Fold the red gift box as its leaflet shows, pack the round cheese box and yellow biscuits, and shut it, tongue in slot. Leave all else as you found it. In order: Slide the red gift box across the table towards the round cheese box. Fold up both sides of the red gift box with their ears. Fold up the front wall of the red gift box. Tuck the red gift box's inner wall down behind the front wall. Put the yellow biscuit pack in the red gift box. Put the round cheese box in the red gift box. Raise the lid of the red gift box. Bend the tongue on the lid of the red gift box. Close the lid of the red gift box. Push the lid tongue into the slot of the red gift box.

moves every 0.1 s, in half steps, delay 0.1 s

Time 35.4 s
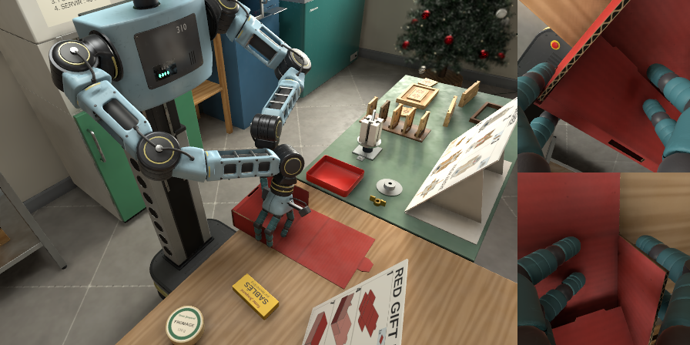C540 R498680399476594474440465428046t519473629i519535631m481536631r481474629e437612401 L498676441502600495509495401077t518544631i519451631m481457631r481547631e519614514

Li500510501
L499506502503498499500t500495500i500504501m500505500r500498501
L501510509503492499500i500502500r500499500
L502514518504482500500t500490500i500501500m500510500
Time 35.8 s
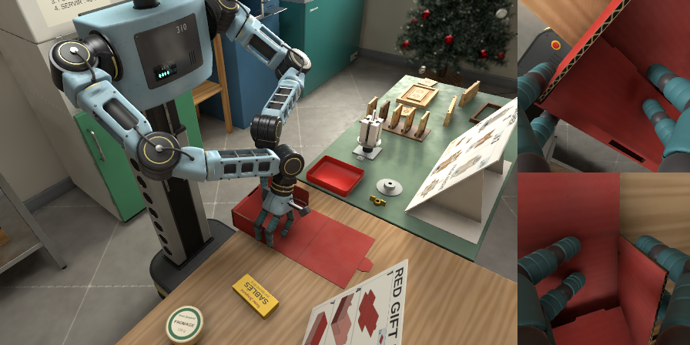C540 R498680399476594474440465428046t519473629i519535631m481536631r481474629e437612401 L498676441502600495509495401076t518544631i519452631m481457631r481547631e519614514

L501514524504476500500t500488500m500512500r500499500
L502514527504474500500t500488500m500512500r500499500
Rt500494502i500496500m500495500r500494502 L500512528504476500500t500488500m500512500
Rt500496502m500494500r500495502 L500510528504478500500t500495500m500505500r500497501
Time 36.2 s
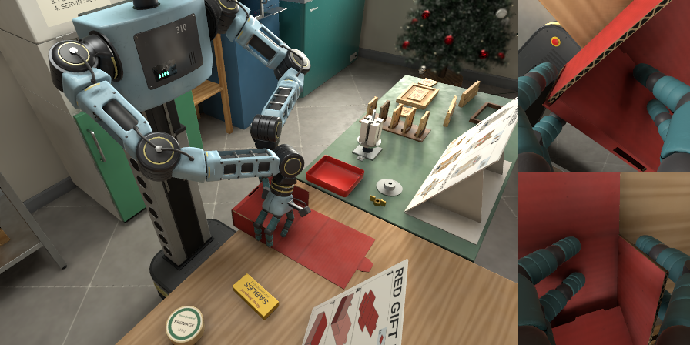C540 R498680399476594475440465428046t519473629i519535631m481536631r481474629e437612401 L498677443502600497520496402062t518531631i519452631m481469631r481551630e519615516

L499508525504480500500t500495500m500506500r500497501
L496508520502482501500t500500499m500506500
L496506516502486501500
Lm500506500
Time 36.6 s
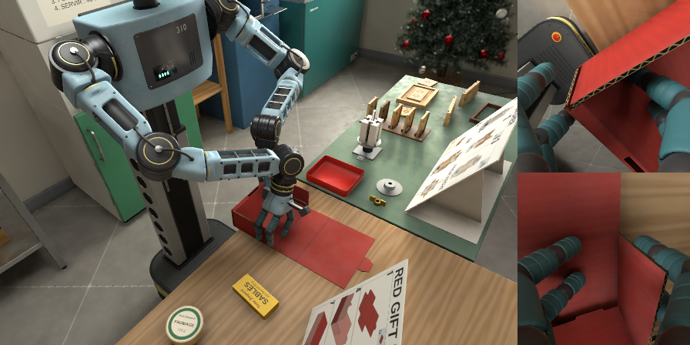C540 R498679400477594475440466428044t519474629i519534631m481535631r481475630e437612401 L498678447503600498532497405058t518526631i519452631m481476631r481551631e518616519

Lt500499500m500506499
Lt500500501m500506499
Lm500506499
Lm500505500
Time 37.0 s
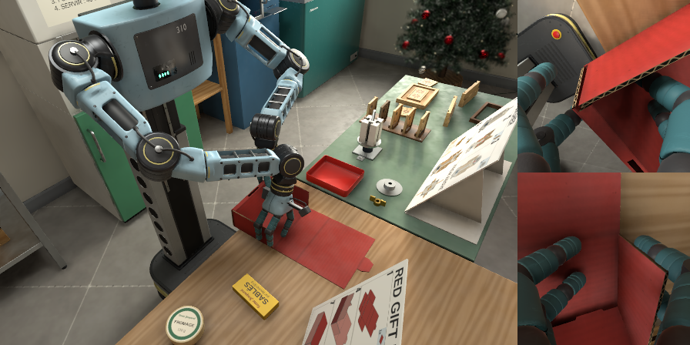C540 R498679400477594475440466428044t519474630i519534631m481535631r481475630e437612401 L498679448503600498535497406060t518529631i519452631m481483631r481551631e518616519

Lt500499499
Lm500504500
Lm500504500
Lm500504500
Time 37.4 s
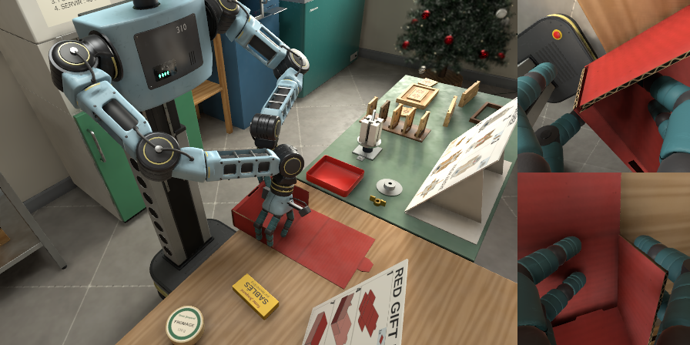C540 R498679400477594475440466428043t519474630i519534631m481535631r481475630e437612401 L498679448503600499535498406061t518529631i519452631m481488631r481552631e518616520

Lt500500501m500504500
Lt500494499i500511501m500507497r500488501
hold
Lt500493498i500511500m500508496r500487501
Lt500495499i500508500m500509496r500488501
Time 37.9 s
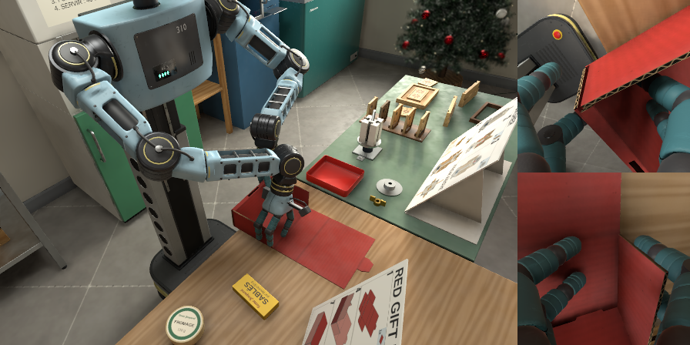C540 R498679400477594475440466428043t519474630i519533631m481535631r481475630e437612401 L498679448503600499535498406051t518526631i519459632m481491631r481548631e518616520

Lt500496499i500506499m500511495r500488500
Lt500496499i500506499m500512494r500488500
L503500499t500496499i500506499r500487499
Lt500496499i500505500m500513494r500487500
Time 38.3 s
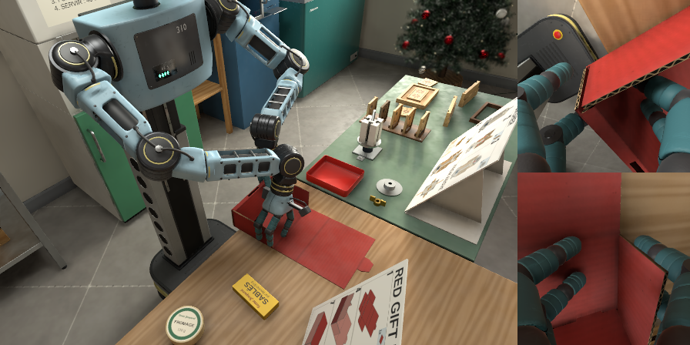C540 R498679400477594475440466428043t519474630i519533631m481535631r481475630e437612401 L498679448503600499535498406038t518521629i519467631m481492630r481544631e518617520

L503500499i500505500m500513494r500487500
Lt500497499i500505499m500515492r500486499
Lt500497499i500505499m500516492r500485499
Lt500496499i500505499m500517491r500484499
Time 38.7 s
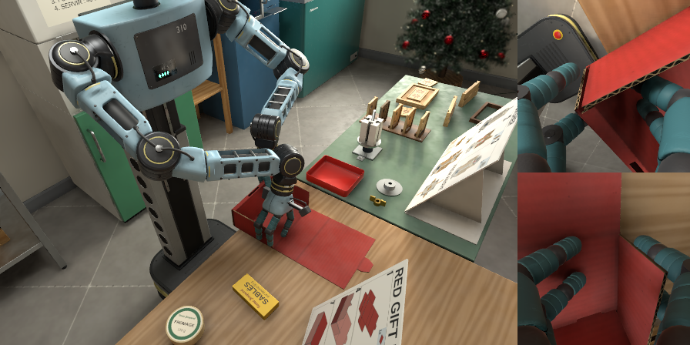C540 R499679400477594475440466428043t519474630i519533631m481534631r481475630e437612401 L498679448503600499535498406029t518518628i519473631m481493630r481540632e518616520

Li500505499m500519490r500483498
Lt500496499i500505499m500520489r500482498
Li500505499m500521488r500480498
L502502501t500495498i500505499m500522487r500479497
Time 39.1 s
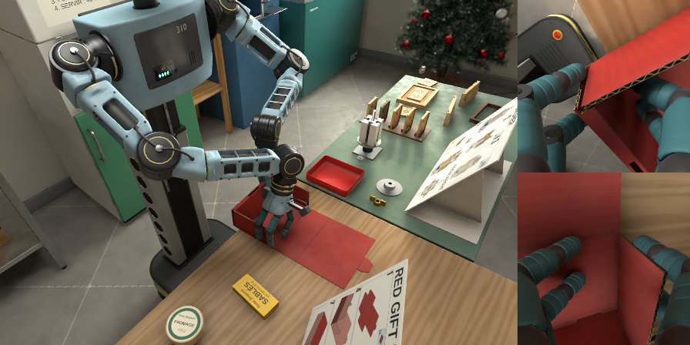C540 R499679400477594475440466428043t519474630i519533631m481534632r481475630e437612401 L498679448503600499535498406022t518516628i519478629m481493630r481539632e518616520

L504502501i500506499m500524486r500479497
L506502502t500495498i500507498m500525485r500478496
L506504502i500508498m500526484r500477496
L506504502t500495498i500508497m500527483r500475495
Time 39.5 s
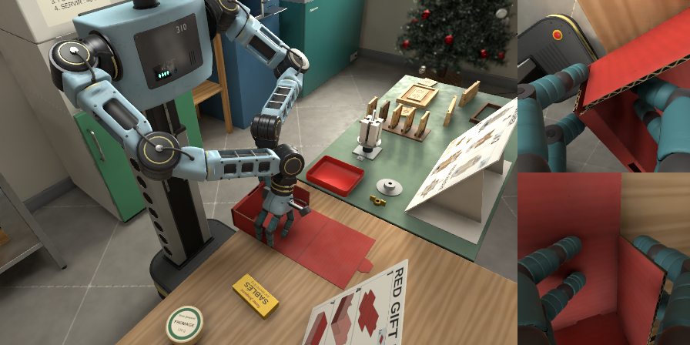C540 R499679400477594475440466428043t519474630i519533631m481534632r481475630e437612401 L498679449503600499535498406018t518514627i519480629m481493630r481537632e518616520

L506504502t500494498i500508497m500527482r500474495
Lt500493497i500509497m500528481r500473494
Lt500493497i500509497m500529480r500472494
Lt500493497i500510497m500530479r500471493
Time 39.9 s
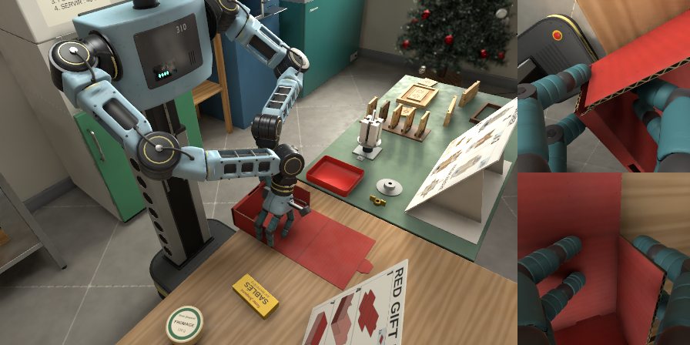C540 R499679400477594475440466428043t519474630i519533631m481534632r481474630e437612401 L498679449502600498535498406015t518513627i519482629m481494630r481536632e519616520

Lt500492497m500531478r500470493
Li500511496m500531477r500469492
Lt500491496i500512495m500532475r500468491
Li500513495r500468491
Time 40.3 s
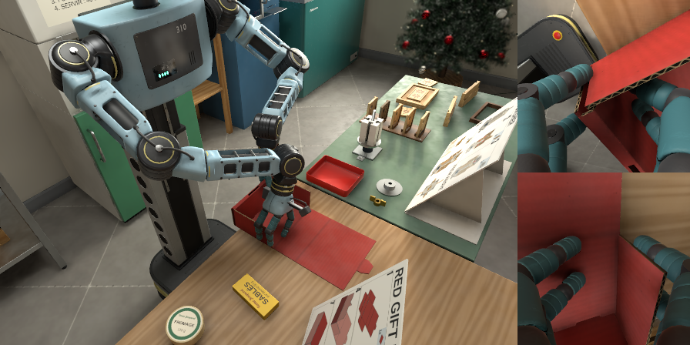C540 R499679400477594475440466428043t519474630i519533631m481533632r481474630e437612401 L498679449502600498535498406012t518512626i519483628m481494629r481534631e519616521

Lt500493497m500532475
Lr500472492
Lr500475493
Lm500529478r500485496
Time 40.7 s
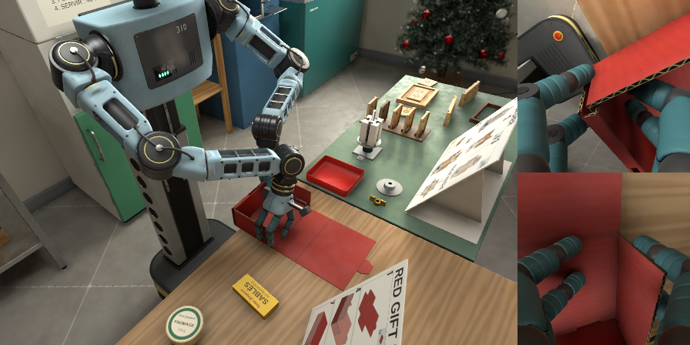C540 R499679400477594475440466428043t519474630i519533631m481533632r481474630e437612401 L499679449502600499535498406009t518510626i519485628m481496628r481528631e518616521

R496510500501498503500t500494501m500498499 Lt501495498i500509496m500526481r500486496
R495506496508498497500t500492501i500501500m500500499r500492501 Lt501496499i500506498m500524483r500489497
R493498491514498491500t500491501i500502500m500502499r500490501 Lt501497499i500504498m500523484r500491497
R490480487525498480500t500485501i500508500m500508500r500485501 Lt500498499i500503499r500492498
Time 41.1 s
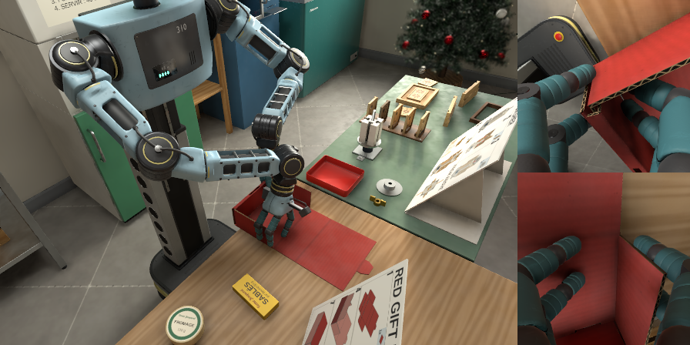C540 R499679399478595477440468427044t519473630i519534631m481534631r481473630e437612401 L499679450503600499534498406009t518510626i519486628m481498628r481524630e518616520

R486456486535500471500t500493501i500501500m500501500r500493501 Lt500498499i500502499r500493498
R480414486549500461500i500499500m500499500 L498500499t500498500i500501500m500520486
R474388490557500453500t500505500i500495500m500495500r500504500 L499500497i500499500m500518488r500490498
R472394494553500456500t500501500i500498500m500498500r500502500 L507500492t500501501i500494502m500514491r500495499
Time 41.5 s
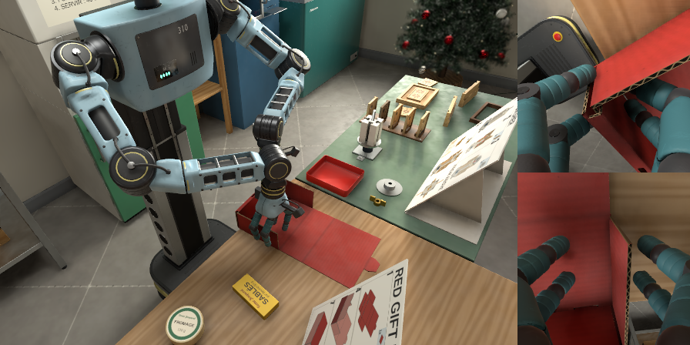C540 R497673397493600496437493423055t519464631i519536631m481536631r481464631e426613390 L499679449503600499535498406010t518512626i519486628m481500627r481527630e519616520

R471424502544498464500t500506499i500491499m500491499r500510499 L520500482t500503501i500490502m500509494r500500501
R468458511534494474500t500501500i500499500m500499500r500501500e422508480 L537500471
R463482522524490482500t500508499i500488498m500488498r500512498 L545500466i500496501m500508495r500499500
R455498532518488488500t500500501i500501501m500501501r500499501 L540498468t501489498i500509497m500516494r500487496
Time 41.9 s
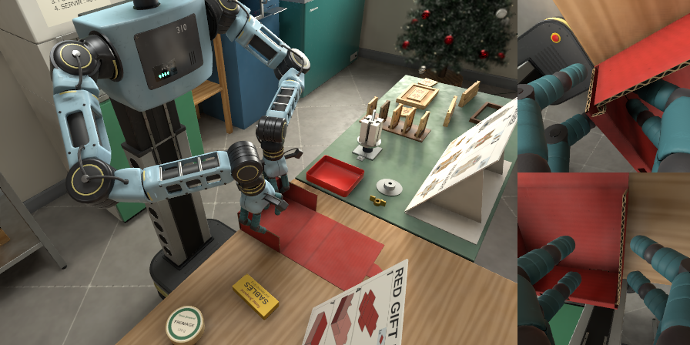C540 R492662397513597520440523424046t519468630i519531631m481531631r481470631e409612381 L503679446503600499535498406021t518515628i519478629m481501626r481530631e519616519

R453504538512486492500 L528498479t501488498i500512497m500516495r500485496
R463504529i500505501r500495501 L515498489i500509497m500515495r500487496
R478504517504494500500 Lt500494498i500503499m500516492r500487496
Rm500501500 Lt500494498i500501500r500486496
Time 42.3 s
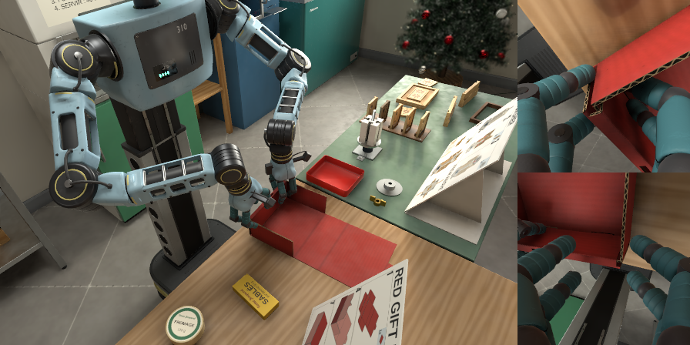C540 R486662402516595526446531422046t519469631i519531631m481531631r481470631e400614380 L507679442502600499535498406009t518510629i519485627m481502629r481530631e519614515

hold
hold
hold
R511510494500492500500
R522522487500486500500
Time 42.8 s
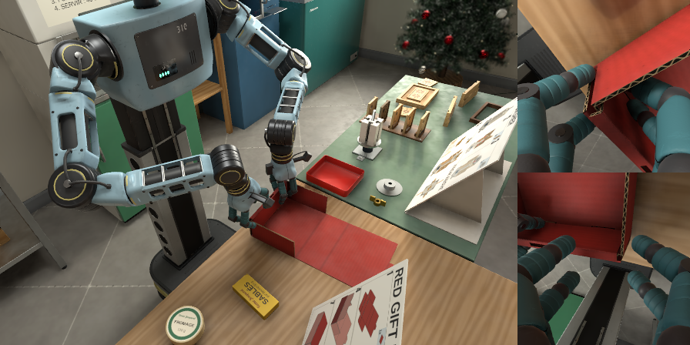C540 R485663402515595527446531422047t519469631i519532631m481531631r481469631e400614380 L508679442503600499535498406009t518511629i519485628m481502629r481530631e519614515

R527526491500484500500
R524524499
R516520508 Lt501492497i500502499m500516491r500484496
R510518513 Lt501491496i500505498m500519489r500481495
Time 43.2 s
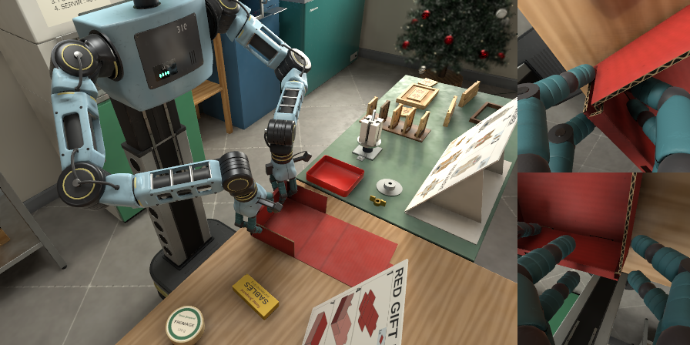C540 R489666401513595529451531419047t519469631i519532631m481531631r481469631e404615382 L508679442503600499535498406009t518511629i519485628m481502629r481530631e519614515

R505520508 Lt501489494i500508496m500521487r500478493
R502522505 Lt500494497i500500499m500515492r500485496
R500524504i500498500 Li500499500
R500528504
